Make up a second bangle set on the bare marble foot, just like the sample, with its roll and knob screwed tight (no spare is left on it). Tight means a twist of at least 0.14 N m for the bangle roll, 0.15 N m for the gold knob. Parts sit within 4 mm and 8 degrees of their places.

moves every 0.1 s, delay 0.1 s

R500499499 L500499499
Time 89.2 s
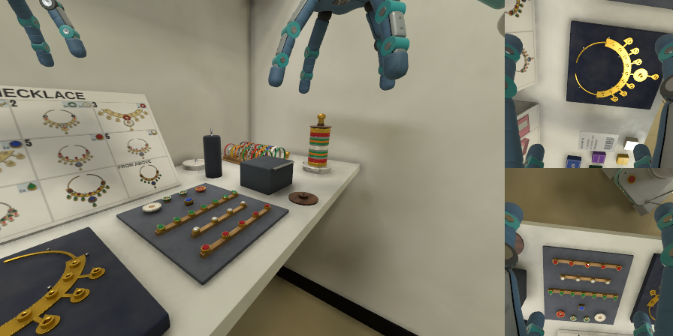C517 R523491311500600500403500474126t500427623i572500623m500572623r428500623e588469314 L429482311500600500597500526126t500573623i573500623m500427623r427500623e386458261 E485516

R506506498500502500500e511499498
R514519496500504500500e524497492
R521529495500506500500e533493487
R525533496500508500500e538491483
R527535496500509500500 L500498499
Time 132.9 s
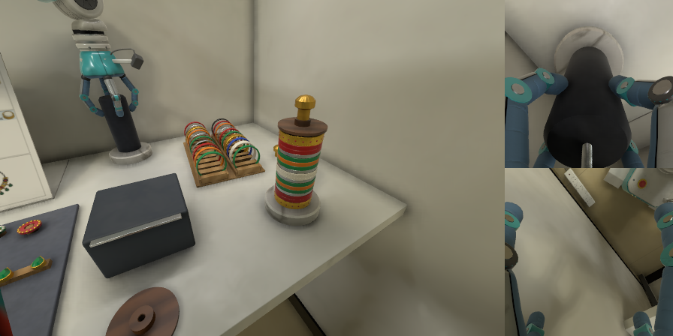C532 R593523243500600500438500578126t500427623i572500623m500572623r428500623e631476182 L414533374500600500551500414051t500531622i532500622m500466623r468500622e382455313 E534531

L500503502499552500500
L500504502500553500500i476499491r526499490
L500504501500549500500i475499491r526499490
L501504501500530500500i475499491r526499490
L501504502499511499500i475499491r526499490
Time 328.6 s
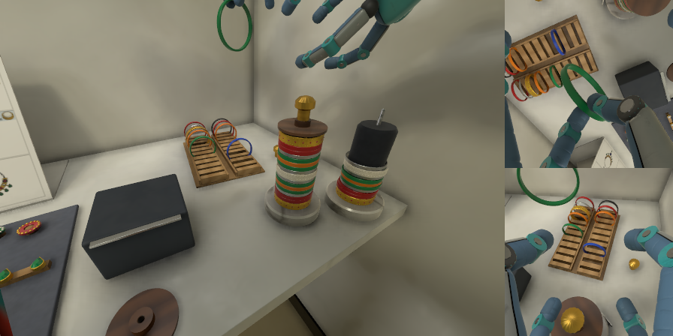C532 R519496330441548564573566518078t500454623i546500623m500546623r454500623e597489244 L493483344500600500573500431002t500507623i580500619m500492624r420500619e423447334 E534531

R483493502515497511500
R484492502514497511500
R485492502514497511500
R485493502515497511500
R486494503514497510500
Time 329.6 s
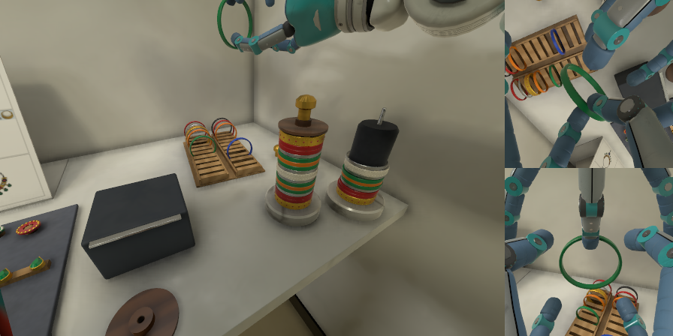C532 R500489337427500569549571551078t500454623i546500623m500546623r454500623e584503246 L493483344500600500573500432002t500507623i580500619m500492624r420500619e424447333 E534531

hold
hold
R493502507501500500500
R487506513501501501500 L499498499
R485505514
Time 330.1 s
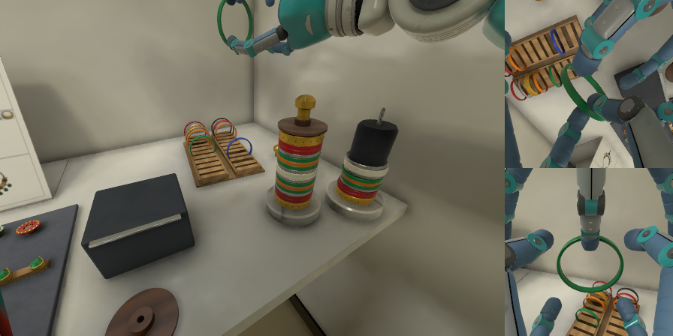C532 R498490339428499569549571552078t500454623i546500623m500546623r454500623e583502247 L493483344500600500573500432002t500507623i580500619m500492624r420500619e423447334 E534531

R487501512
R493499507
hold
hold
hold
Rt500508500i492500500m500492500r508500500
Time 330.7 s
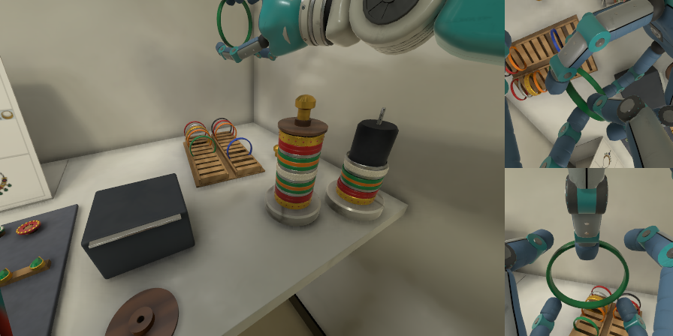C532 R494492343428499569548571551078t500454623i546500623m500546623r454500623e578499251 L493483344500600500573500432002t500507623i580500619m500492624r420500619e423447333 E534531

Rt500512500i488500500m500488500r512500500
Rt500512500i488500500m500488500r512500500
Rt500503499i495500499m500495499r505500499
Rt500503499i495500499m500493498r506500498
hold
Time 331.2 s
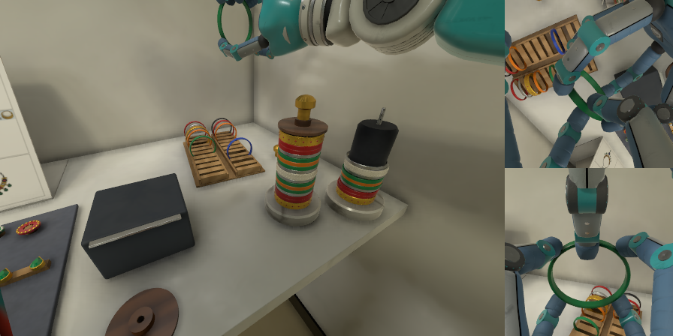C532 R494492343428499569548571551063t500462623i538500623m500539624r461500624e578499251 L493483344500600500573500432002t500507623i580500619m500492624r420500619e423447333 E534531

Rm500494499
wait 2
Ri495500499 Lt500497498m500505498
Lt500501500m500501500
Lt500502500m500499500
Lt500503500m500497500
Lt500503500m500496500
Lt500504500i505500498m500495500r495500498
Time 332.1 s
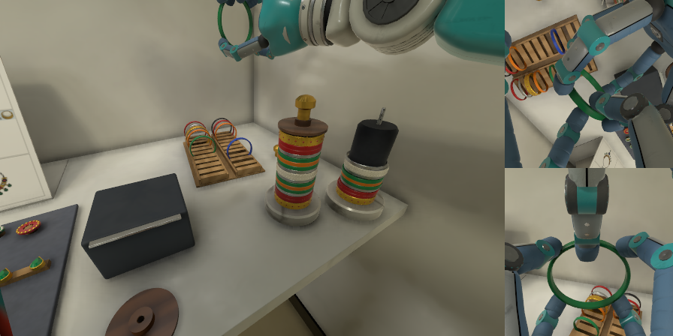C532 R494492343428499569548571551063t500462623i538500623m500538623r462500623e578499251 L493483344500600500573500432008t500511623i580500619m500489624r420500619e423447333 E534531

Li509500495m500497499r490500494
Li510500493r488500492
Li510500493r490500493
Li508500494r493500494
L500494499i506500496
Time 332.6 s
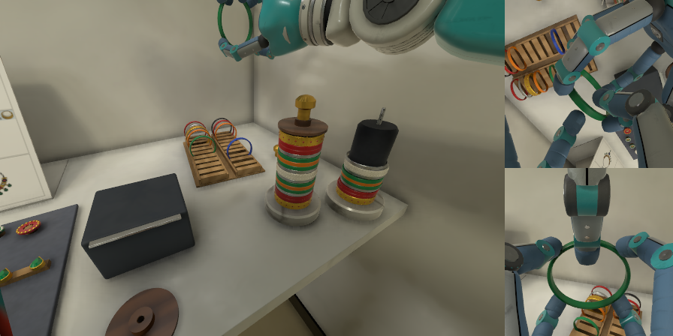C532 R494492343428499569548571551063t500462623i538500623m500538623r462500623e578499251 L493483344500600500573500432014t500514623i594500611m500486623r406500610e423447333 E534531

L500487499r498500498
R505499494 L499486498
R515502483 L499491498i501500499
R524504478499501499500 L498499502500501500500
R528505479496501497500 L497507508500502500500r497500497
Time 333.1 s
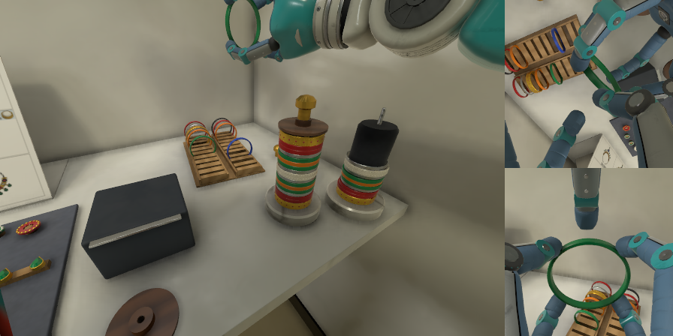C532 R500493338428500570549571550063t500462623i538500623m500538623r462500623e583506245 L493480344500600500572500431014t500514623i596500609m500486623r406500611e424446333 E534531

R525505484492501494500 L495513513500503501500r497500497
R519503489488502491500 L495515514500504501500
R516501493486503489500 L495516516499504501500r498500498
R515500495486503489500e513477504 L495518518499505501500
R515501495486502489500 L495520519500505501500
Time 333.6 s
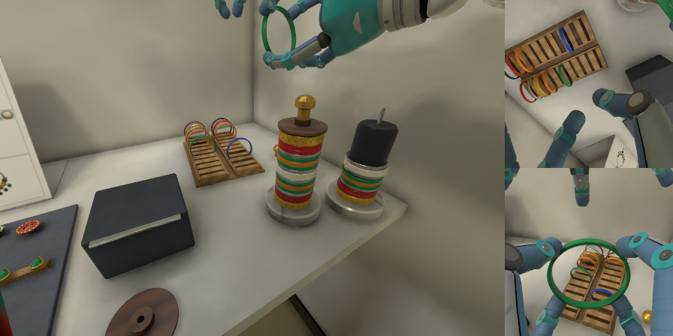C532 R512497332434527570563571532063t500462623i538500623m500538623r462500623e592503242 L490489353498600498567500426014t500514623i596500609m500486623r406500611e423451334 E534531

R516503495485502489500 L494521520500505501500
R517503496485503490500 L493521521500505500500r498500498
R517502497486503490500 L493521522499505500500
R516501497486503489500 L494520521499505501500
R517501497485503489500 L493520520500505501500r498500498
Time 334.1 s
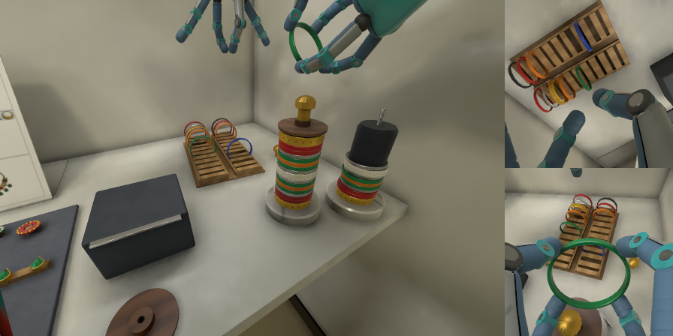C532 R521500330446557561578562510063t500462623i538500623m500538623r462500623e595489245 L487502365496600497560500420014t500514623i596500609m500486623r407500612e424457336 E534531

R516502496485503489500 L493519520500505501500
R515503495485503489500 L494518520500505501500r498500498
R516503495486503489500 L495520520500505501500r498500498
R516503496486502489500 L495521520500505501500r498500498
R515503496485502489500 L494522520500505501500
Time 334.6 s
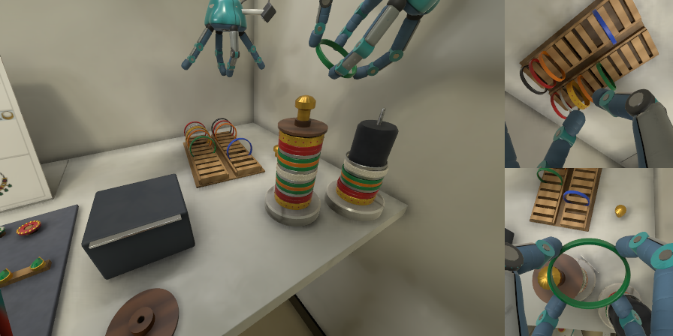C532 R531503328463582544589545491063t500462623i538500623m500538623r462500623e593477249 L484514377494600497552500414014t500514623i596500609m500486623r409500613e427463337 E534531

R514503497485503489500 L494522519499505501500
R515503497486503489500 L494521518500506501500r496500497
R516504497486503489500 L494522518500506501500
R516505497486503489500 L495523517500505501500
R515505497485503489500 L496524516500505501500r497500497
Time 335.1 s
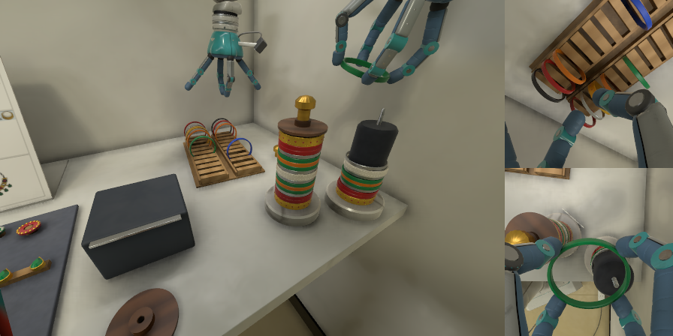C532 R540506326484597521595521476063t500462623i538500623m500538623r462500623e585469254 L481527387492600496543500410014t500514623i596500609m500486623r407500611e434469338 E534531

R513505498486503489500 L497523512r497500497
R511505499486503489500 L498521508500501500500r497500497
R509508498489502492500 L498519504
R508514497495501496500 L499518503
R507514497 L500513501
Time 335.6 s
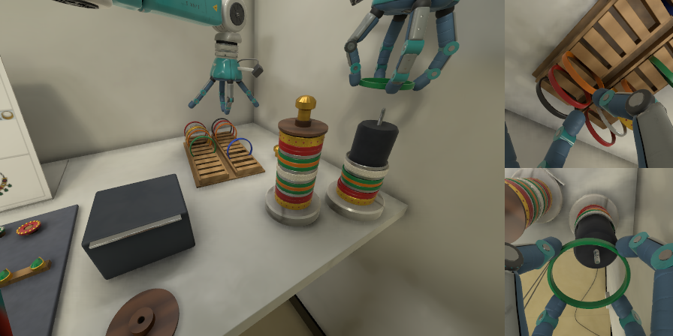C532 R547511325499600500595501470063t500462623i538500623m500538623r462500623e573465258 L480538391491599496540499408014t500514623i596500609m500486623r407500611e439475338 E534531

R504507498
Ri495499499m499495499r505499500 L499500499
hold
hold
R501510500501500500500
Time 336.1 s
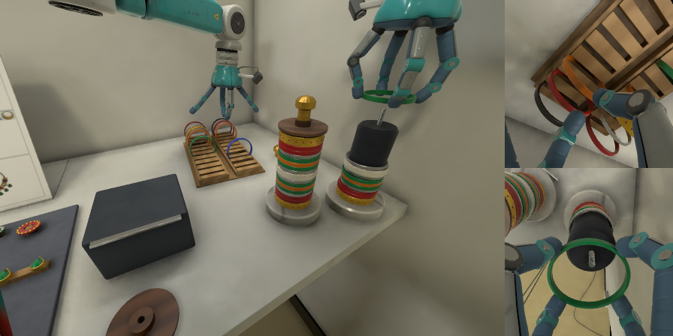C532 R548514325500600500595500470063t500462623i538500623m500538623r462500623e574468258 L480541392491600496540500408014t500514623i596500609m500486623r407500611e439477338 E534531

R501521500e504510499
R501522500501500500500
R502519499i495499499m499495499r506499499 L499499499
R501520498 L499505499
R500522499 L498513499500501500500
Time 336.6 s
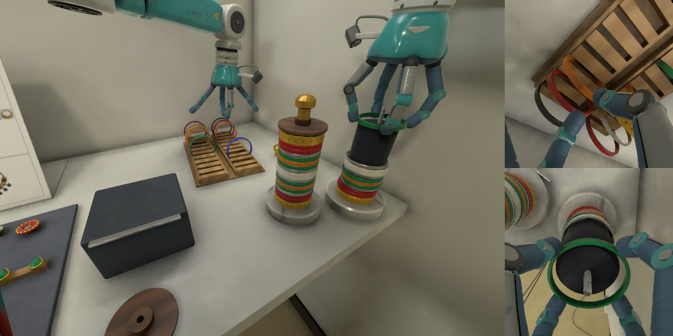C532 R549525325500600501595500470063t500462623i538500623m500538623r462500623e576473257 L480542392491600496540500408014t500514623i596500609m500486623r407500611e439478338 E534531

R500525499 L498515499
R500524498 L498512499
R500514498 L499506499
hold
R500499499t500504499i495499499m499496499r505499499
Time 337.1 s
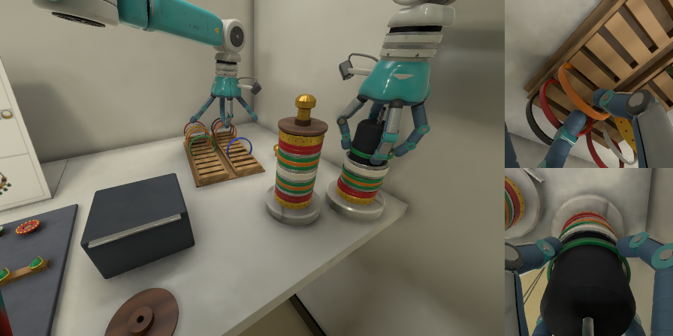C532 R549535325500600501595500470063t500462623i538500623m500538623r462500623e576479257 L479548392491599496539500408013t500514623i596500609m500487623r407500611e440480338 E534531

Ri495499499m499496499r505499499
Rt500503499i496499499m499497499r504499499 Lt500495500m500503501
Rt500501500i499500500m500499500r501500500 Lt500494500m500504501
Rt500499500i501500500m500501500r499500500 Lt500494499m500504500
Rt500498500i502500500m500502500r498500500 Lt500494500m500506500
Rt500497500i503500500m500503500r497500500
Rt500496500i504500500m500505500r495500500 Lt500497498i499500501m500506497r498500498
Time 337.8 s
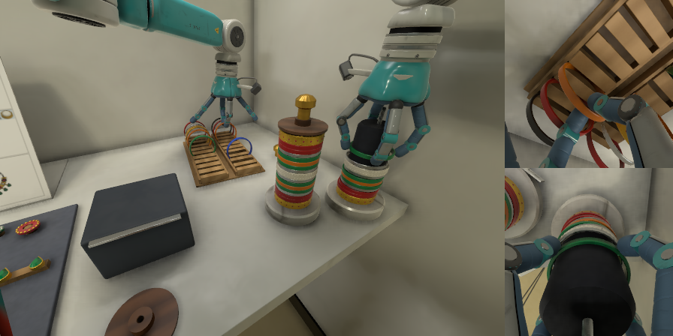C532 R549535325500600501595500470066t500460623i540500623m500540623r460500623e576479257 L479548392491599496539500408003t500507624i596500609m500490624r407500611e440480338 E534531

Rt500494500i506500500m500506500r494500500 Lt500492495i495500504m500512493r501500500
Lt500493496m500511494r503500502
Li495500504r503500503
Li495500504r502500501
R499496499 Li495500504m500508496r501500501
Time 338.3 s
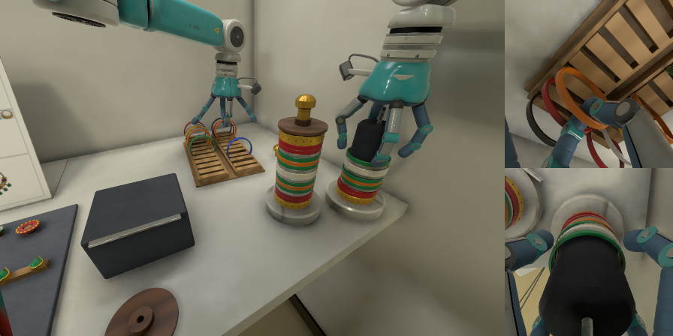C532 R549535325500600501595500470078t500454623i545500623m500545623r455500623e576479257 L479548392491599496539500408000t500503622i591500612m500496622r412500615e440480338 E534531

R499483500 Li494500504r502500501
R499468502 Lr504500502
R498457500 Li496500502r502500501
R495452499501500501500e500473502 L499497499i496500502r504500502
R491455499503499502500e502474500 L500490499i496500502r505500503
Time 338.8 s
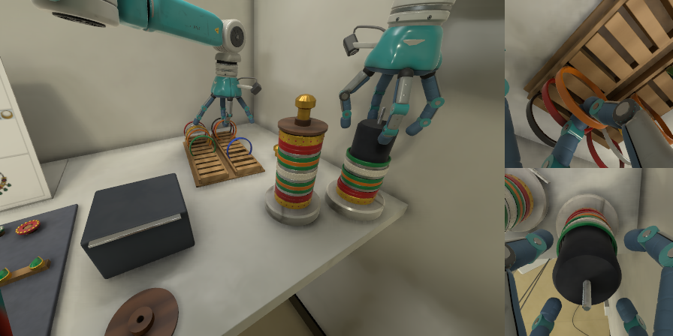C532 R549521325500600502595501470079t500454623i546500623m500546623r454500623e576469257 L479548392491599496539500408000t500503622i583500618m500496623r415500617e440480338 E534531

R488463499505499504500 L500481499i496500502
R487475500509498507500 L499470499
R488485500512497509500 L499462497500499500500r502500501
R488490500514497511500 L503457487500497499500
R487491501515497511500 L506457476501495499500
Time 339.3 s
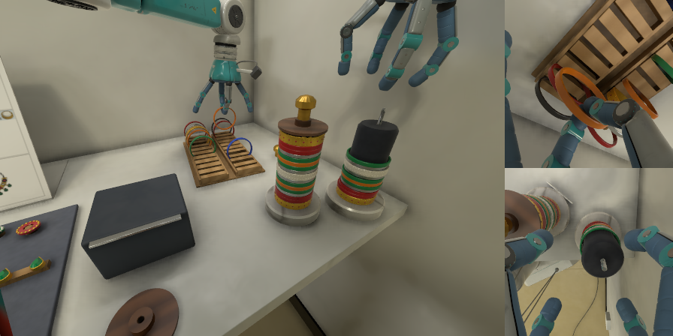C532 R542506326488598517595516475079t500454623i546500623m500546623r454500623e585467254 L479534391491600496540500408000t500504623i579500620m500496623r421500620e435472338 E534531

R485491500514497511500 L507459470501493499500
R483492499514497511500 L509462468501492498500e483478498
R484493500514497511500 L510466467501491498500
R485493501514497511500 L511468465501491498500
R484492502514497511500 L511467465500492499500
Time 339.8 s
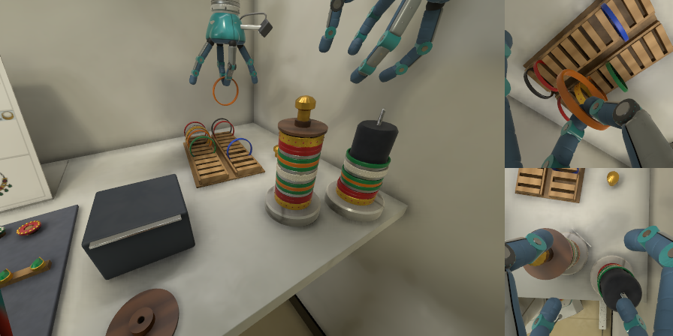C532 R533503327467585541590541488079t500454623i546500623m500546623r454500623e594476249 L484514374495600498553501415000t500504623i579500620m500496623r421500620e425461337 E534531

R483492502515497511500 L510465466500492499500
R483491501515497511500 L509464465501491498500
R483492500514497511500 L507464465501491498500
R483492501514497511500e504520493 L505466466500492498500
R483492502515496511500 L505468468500492499500
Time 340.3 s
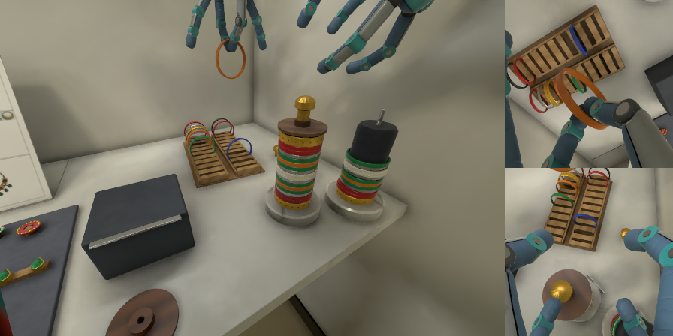C532 R524498329448562559580560507079t500454623i546500623m500546623r454500623e597487245 L490495355498600499566500425000t500504623i579500620m500496623r421500620e422453335 E534531

R483492502515497511500 L505471472501493499500
R482492502515497511500 L504474477501495499500
R482493502514497510500 L502485486500497499500e500489497
R483493503514497510500 L500494495e501495499
R484493503515497511500
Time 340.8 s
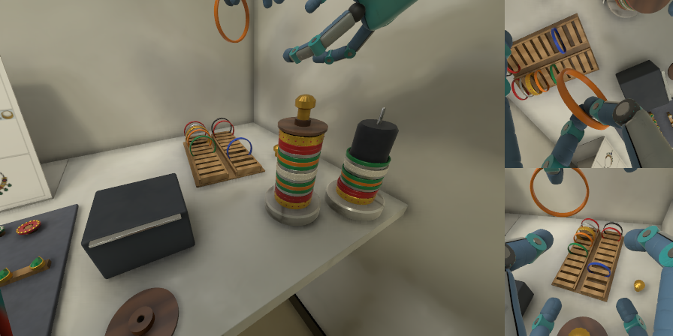C532 R515494330435535568567569527079t500454623i546500623m500546623r454500623e595497243 L492484344500600500573500431000t500504623i579500620m500496623r421500620e422447333 E534531

R485494502515497511500
R486494502514497511500
R484494504513497510500
R479495509508498506500
R475494513
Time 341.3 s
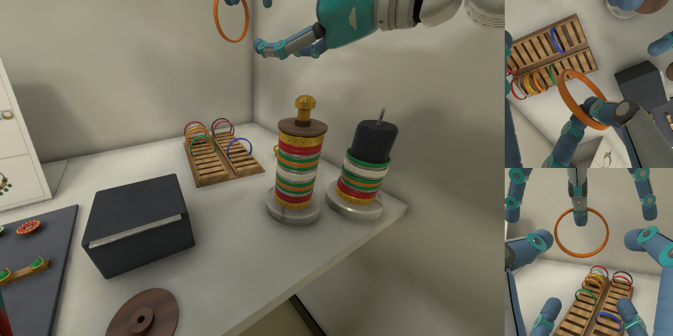C532 R505491333427501569549571551079t500454623i546500623m500546623r454500623e587507242 L492484344500600500573500431000t500504623i579500620m500496623r421500620e422447333 E534531

R482496509
hold
R500498499
hold
R498498500
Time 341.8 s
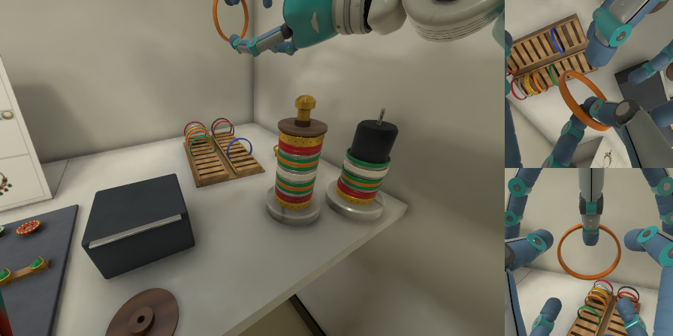C532 R500490336427500568548571552079t500454623i546500623m500546623r454500623e583506245 L492484344500600500573500431000t500504623i579500620m500496623r421500620e422447333 E534531

R493498505e497492506
R488497511501499501500e492485511
R484498515e488482514
R483498514e485486513
R489498508501500500500e489494507
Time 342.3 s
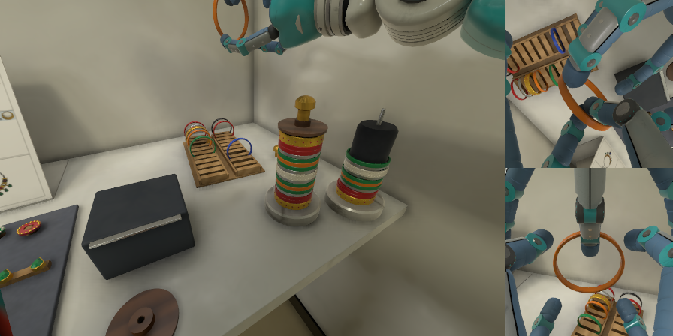C532 R494490341426499568547571553079t500454623i546500623m500546623r454500623e578500250 L492484344500600500573500431000t500504623i579500620m500496623r421500620e422447333 E534531

Re496499502
R500498500500500500500
hold
hold
Rt500504500i496500500m500495500r504500500
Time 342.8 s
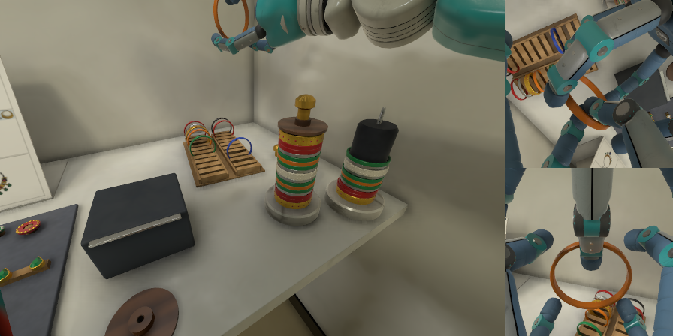C532 R492489343426498568547571553079t500454623i546500623m500546623r454500623e577499251 L492483344500600500573500431000t500504623i579500620m500496623r421500620e422447333 E534531

Rt500512500i488500500m500488500r512500500
Rt500512500i488500500m500488500r512500500
Rt500502500i496500500m500496500r504500500
Rt500503499i494500499m500493499r506500499
hold
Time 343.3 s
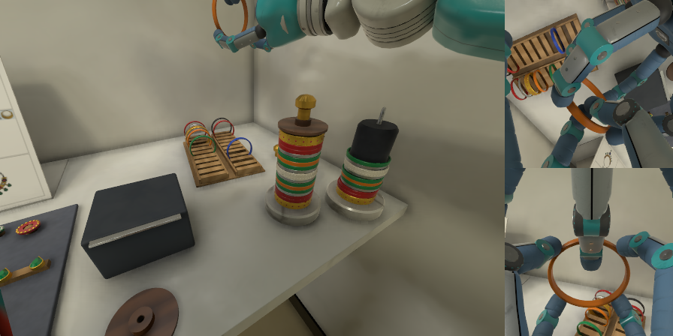C532 R492489343426498568547571553064t500461623i539500623m500539623r461500623e577499251 L492483344500600500573500431000t500504623i579500620m500495623r421500620e422447333 E534531

Rm500494499
Ri495500499
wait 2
Lt500496498i502500499m500507496r498500499
Lt500502499i508500495m500500498r492500495
Lt500508500i514500491m500493500r487500492
Lt500510500i513500491m500491500r487500491
Li510500492m500492501r490500492
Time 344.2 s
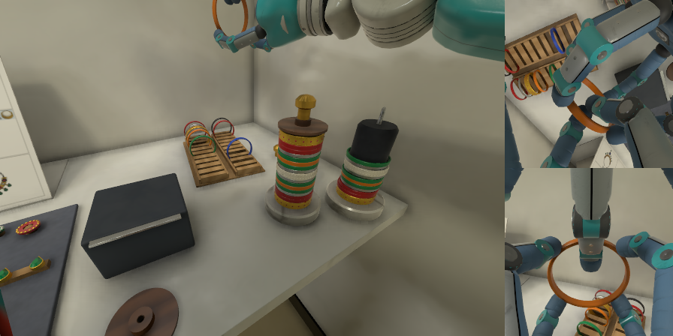C532 R492489343426498568547571553063t500462623i538500623m500538623r462500623e577499251 L492483344500600500573500431003t500509623i589500614m500492622r411500615e422447333 E534531

hold
Lt500501500r497500497
Li501500500
L500491499
L501478498i501500500
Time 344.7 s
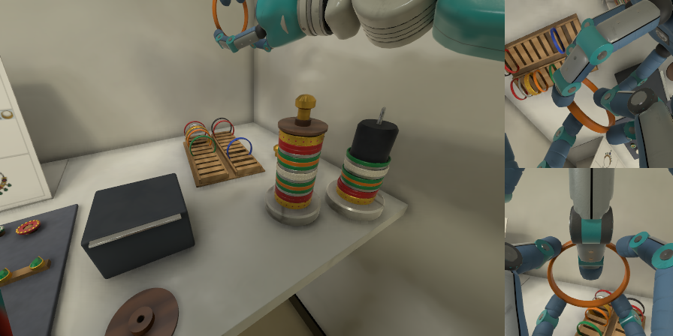C532 R492489343426499568547571553063t500462623i538500623m500538623r462500623e577499251 L492482344500600500573500431015t500515623i597500608m500486623r408500613e423447333 E534531

R506499493 L501477498
R518502483 L500487498
R526504478499500499500 L498499500
R528504479496501497500 L495507503500502500500
R524504484492501494500 L492513506501503499500
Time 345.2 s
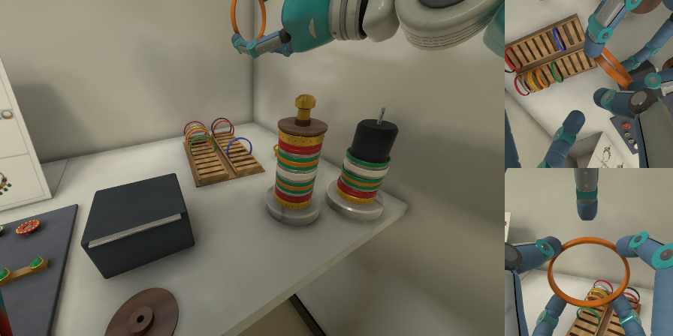C532 R503491335427502568549571550063t500462623i538500623m500538623r462500623e586506244 L491478344500600500572500430015t500515623i596500609m500486623r409500613e423445333 E534531

R518504489488502491500 L490516507501504499500
R516503493486503489500 L489518508501504499500
R517504495486503489500 L489520509501505499500
R517504496486503489500 L489522510500505499500
R516503496485503489500e510473505 L489522510500505499500
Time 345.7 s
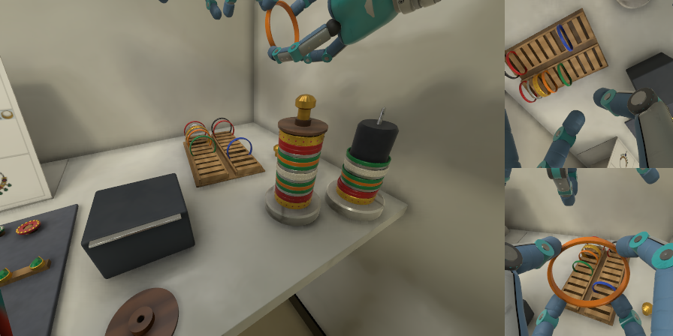C532 R512495332433529568563571532063t500462623i538500623m500538623r462500623e592501242 L487488349502600501566500425015t500515623i596500609m500486623r409500613e417450333 E534531

R515503496485503489500e508471506 L488522510501505499500
R516503496486503489500 L487522509501505499500
R517503497486503489500 L486522508501505499500
R516504497485503489500 L486522508501506499500
R517504497485503489500 L487523508501506499500
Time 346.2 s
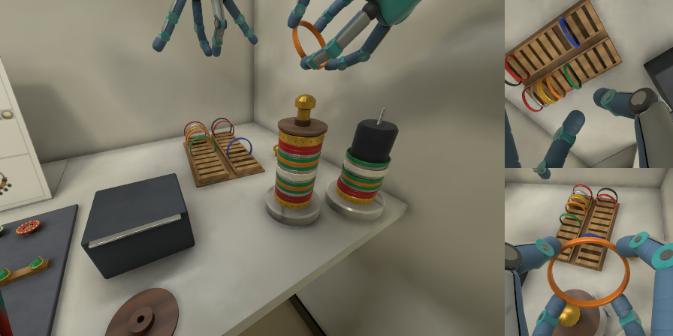C532 R522499330446560559578562509063t500462623i538500623m500538623r462500623e596488245 L480502354504600502559499419015t500515623i596500609m500486623r409500613e410455332 E534531

R517504497486503488500 L489522508501505499500e490506497
R517503497486503488500 L490521509501505499500e491505497
R517502496486503489500 L489521510501505499500e491506497
R517503496485503489500 L488522511501505499500e493508498
R517503497485503489500 L489522511501505499500e494506498
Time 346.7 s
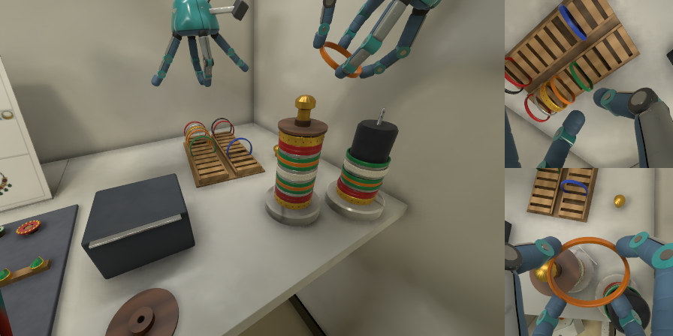C532 R533503328467586539590541488063t500462623i538500623m500538623r462500623e592474250 L473517361506600503549500413015t500515623i596500609m500486623r409500613e404460330 E534531

R516503497486503489500 L489522511501505498500e494507498
R516504497486503489500 L489521510501506498500
R515504498486503489500 L489521507501506499500
R515506498486504489500 L490522505501504499500
R514507497486503489500 L493522505500502500500
